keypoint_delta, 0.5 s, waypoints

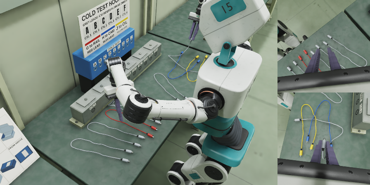R 390 949 1599, -24 91 -35, -83 0 56, 14. L -52 903 806, 16 93 -34, -90 0 -43, 27. Base. Camera 1103, 1 68 73, 100 -1 0

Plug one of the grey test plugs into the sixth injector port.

R472500482457501530490501525 L500500500 B500500500
